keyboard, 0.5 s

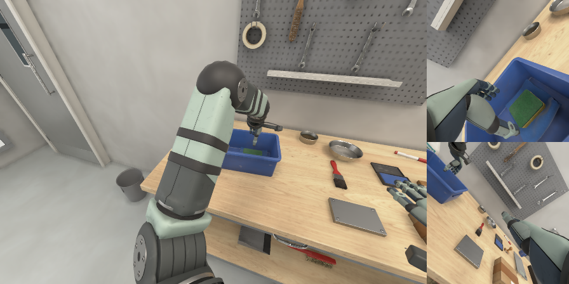R 393 340 170, 15 94 31, 39 -34 85, 25, tips 46 87 63, 23 121 81, 4 128 86, -15 123 80. L 187 430 598, 0 100 1, -26 2 -96, 70, tips 12 2 104, 17 -81 106, 3 -80 105, -10 -81 102. Camera 582, 0 60 80, 100 0 0

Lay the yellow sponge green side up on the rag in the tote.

R> a1 x1 L> a49 r5 s67 i3 l1 x31 thumb 0 -11 0 index 0 16 0 middle 0 11 0 ring 0 11 0
